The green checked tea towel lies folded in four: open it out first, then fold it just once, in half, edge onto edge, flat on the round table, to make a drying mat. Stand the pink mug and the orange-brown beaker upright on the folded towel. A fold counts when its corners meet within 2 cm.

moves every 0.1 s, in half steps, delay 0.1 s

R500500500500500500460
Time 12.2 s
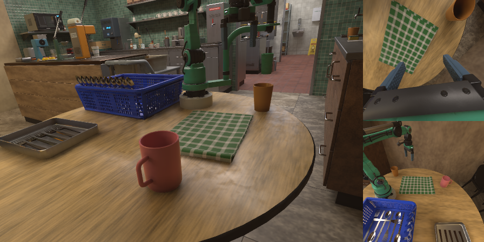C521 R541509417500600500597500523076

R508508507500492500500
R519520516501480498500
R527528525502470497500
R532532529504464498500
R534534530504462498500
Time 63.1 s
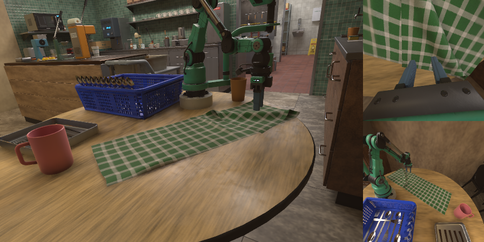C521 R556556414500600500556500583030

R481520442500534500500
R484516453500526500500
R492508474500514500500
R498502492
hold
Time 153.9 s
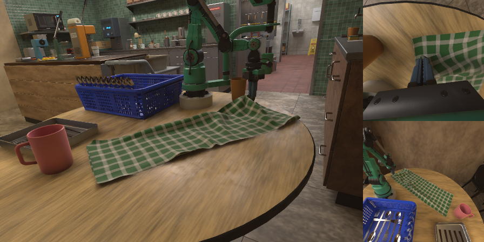C521 R564557455500600499547500412002

R516536519500512500500
R508522510502504501500
hold
R500500500
hold
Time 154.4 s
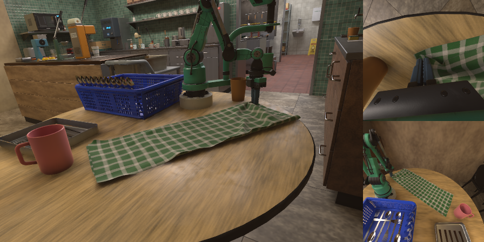C521 R568565459500600500536500407002

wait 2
R502504508506502501500
R505506515514502504500
R504506516516500505500
R502506515515500507500
R501504510510500503500
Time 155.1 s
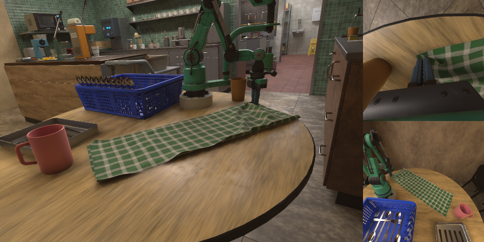C521 R569565461498600507536507407002

hold
hold
hold
R502500501500500500522
hold
hold
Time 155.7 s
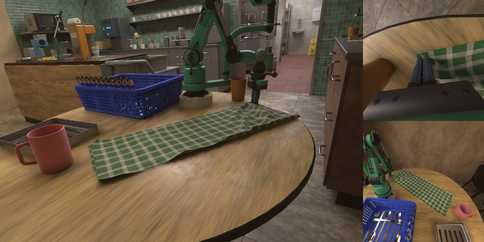C521 R569566463496599512536513408002

hold
hold
hold
R499482497
R499464495498498499506
R499456486497492498500
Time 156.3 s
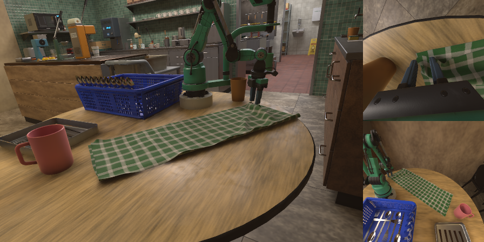C521 R569564463496599512536512408024

R498460476497486498500
R497468463495478497500
R495474455490470497500
R495476450489468496500
R496478453491468495500
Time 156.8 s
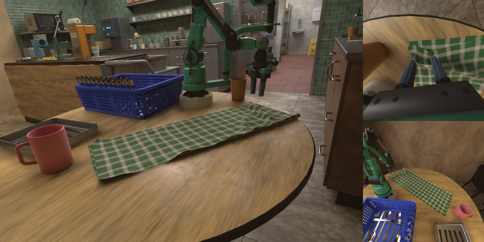C521 R568554454497600505553506416030

R497482458493472496500
R496484465493478496500
R498490480497488498500
R500498493498494499500
hold
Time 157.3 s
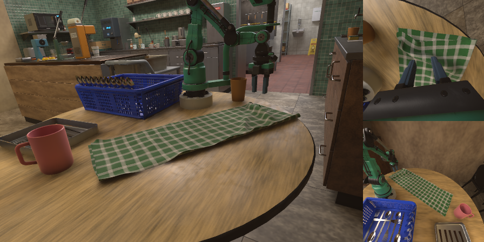C521 R567550446500600501568500427030

R500500500
R502500501500498500500
R502504501500486500500
R503508499500472500500
R504508500500464500500
R505508499500462500500
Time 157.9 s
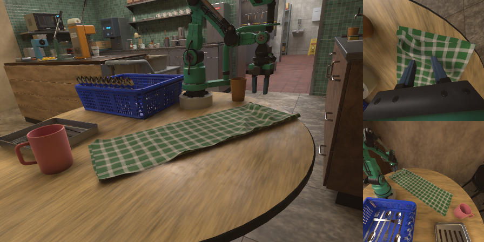C521 R568551445500600500576500435030

R505508499500462500500
R505508499499462502500
R504508500499460502500
R504510500500460500500
R505510499502462501500
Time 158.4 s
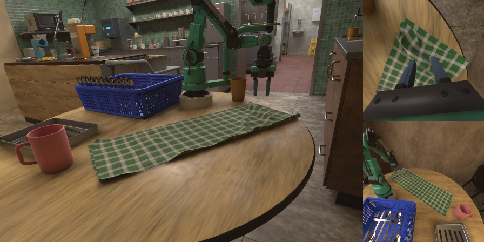C521 R569553445499600499594500465030

R505508499502462501500
R505508499500462500500
R505508499500462500500
R505508499500462500500
R504508500500462500500
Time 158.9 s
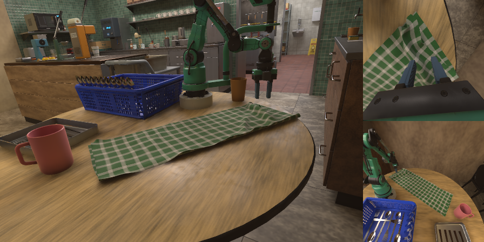C521 R570556445499600500600501500030

R504510500500462500500
R505510499500462500500
R505508499500460500500
R505508499500462500500
R505508499500464500500
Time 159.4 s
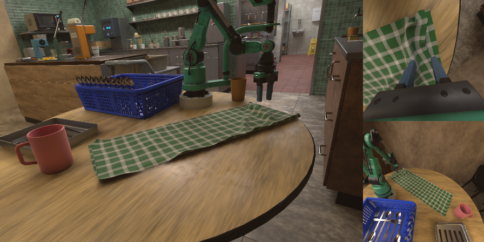C521 R572558445499600500594501535030

R504508500500466500500
R503504499500480500500
R500502500500492500500
hold
R500500500
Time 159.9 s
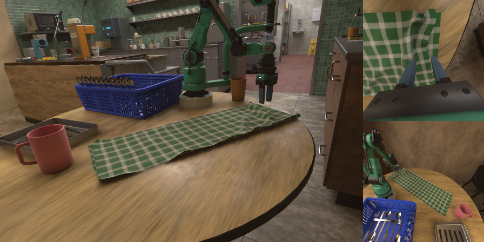C521 R573560445499600499584501555030

R500502500
R500512500500498500500
R500524500500496500500
R501528498500496500500
R500528500500496500500
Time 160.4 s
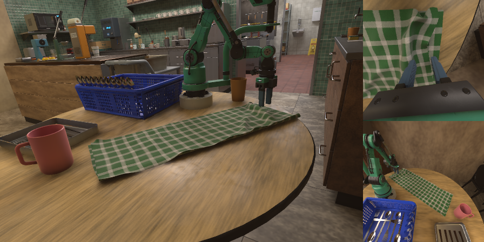C521 R573563445499600499582501557030

R500524500
R500518500
R500510500
R500504500
hold
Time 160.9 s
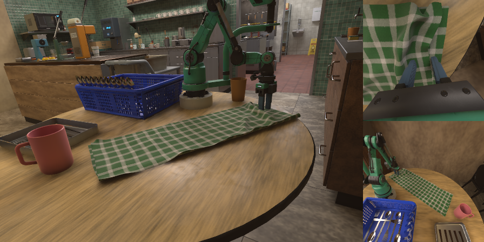C521 R573568445499600499582501558030

R500504500500500500490
hold
hold
hold
hold
hold
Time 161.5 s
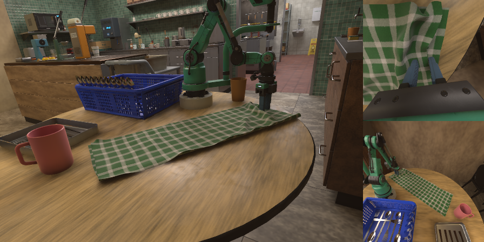C521 R573567445499600499582501558021

R500504500500500500490
R498504499
R497504498500500500494
hold
R497504498
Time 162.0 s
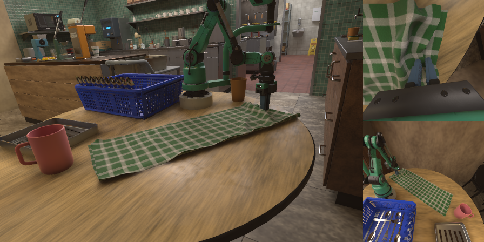C521 R572567444500600499582501558008

hold
hold
hold
hold
R498504499
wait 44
R500502500
R502492501
R505482503
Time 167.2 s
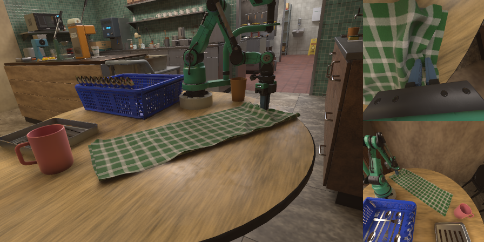C521 R572567444500600499582501558006

R503484502
R502494501500500500495
hold
hold
hold
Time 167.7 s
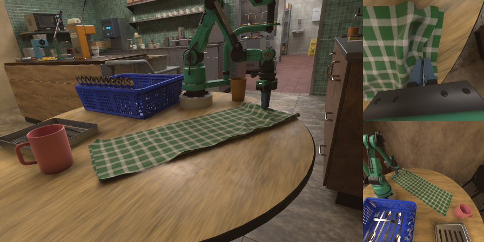C521 R573565445499600499582501558004

hold
hold
R513502506500506500500
R525504513500510500500
R530504516501512498500
R528504512501510498500
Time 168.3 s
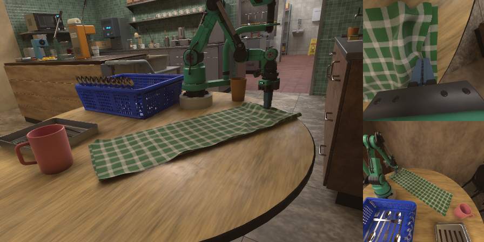C521 R576565446499600499584501554002

R516502508
R505502503500502500500
R502502501
hold
hold
R510496492500508500500
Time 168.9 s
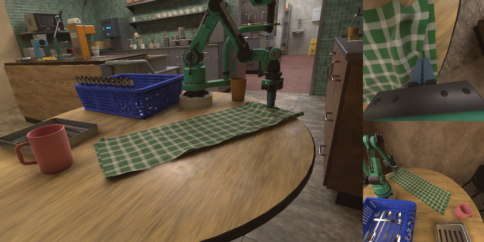C521 R579565448500600500586501550002

R518492485500514500500
R520490482500518500500
R518488483501516498500
R512492488
R505498496500504500500
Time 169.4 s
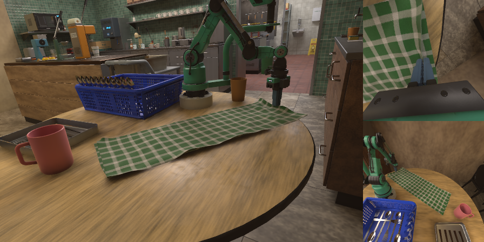C521 R583563444500600500592500540002

hold
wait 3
R500500500499500502500
R501504503495498509500
R501506505491498518500
R501508505490496524500
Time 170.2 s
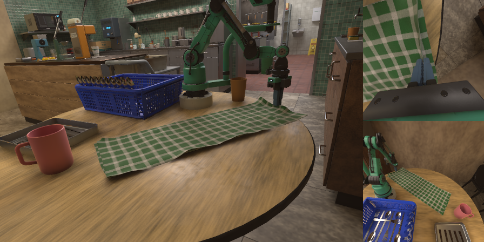C521 R584563444497600499592503540002

R503508507490496524500
R503508507488498523500
R501506505490498520500
R501506503494498513500
hold
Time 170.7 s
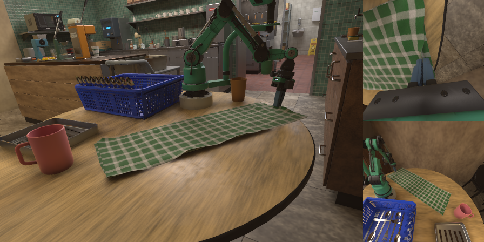C521 R584565446477597489588526541002

hold
hold
R500500500500500500520
hold
hold
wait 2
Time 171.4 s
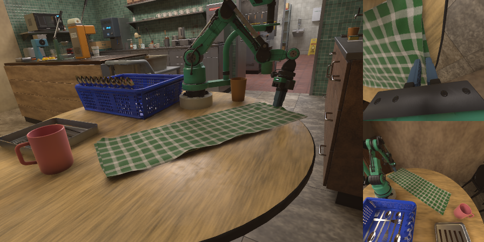C521 R584565446475596488587528541010

hold
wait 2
R503480502
R506460501500502500500
R499456495500510496500
R487460487501522491500
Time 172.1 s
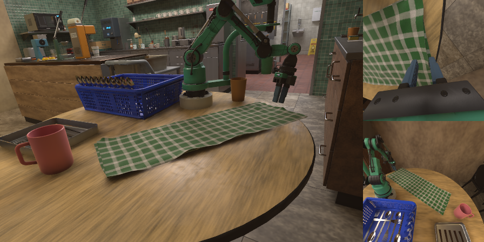C521 R585561446475596488587528540022

R476466478501530487500
R468472471501534487500
R465474469501536487500
R466476470501536487500
R467474469501536487500
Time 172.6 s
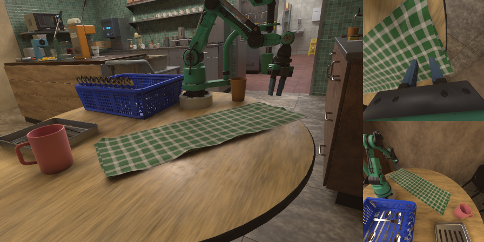C521 R578552439484599495598516513022

R466474468501536487500
R465474469501536487500
R465474469499536486500
R470478473500532488500
R475482476501526491500
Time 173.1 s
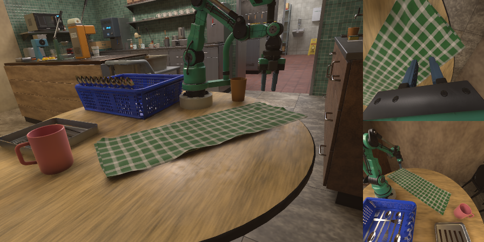C521 R570546432495600499598505483022

R485488486501516494500
R496496495499506497500
hold
hold
R480500490500494500540
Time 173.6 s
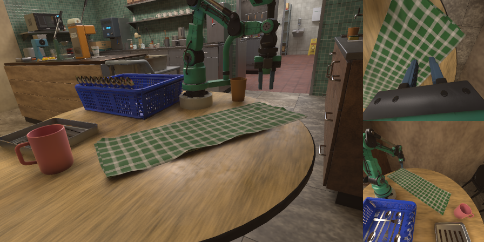C521 R566543429500600500596500471022

R457502481500490500540
R434502470500484500540
R414502460500480500540
R403504456500478500522
R400504454499478502500
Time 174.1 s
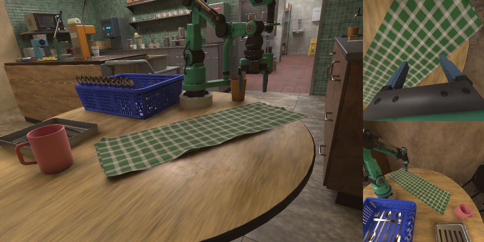C521 R551543421501600500599499483063

R400504454499478502500
R401504455499478502500
R401504455499478502500
R400504454501478503500
R398504453502476501500
